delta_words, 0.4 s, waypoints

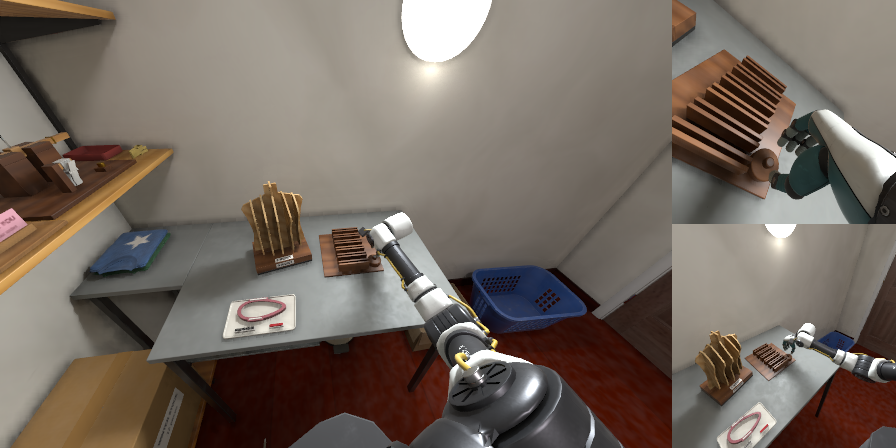R 164 612 634, 0 100 0, -12 0 99, 35, tips 14 22 124, 22 72 125, 4 72 125, -13 73 122, -27 74 109. Base. Head -33 36. Camera 696, 1 61 79, 100 -1 0

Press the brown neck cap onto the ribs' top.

R left 1 down 6 tipaway 0 close 1t500500500i500499500m500500500r500500500l500500500 B500500500
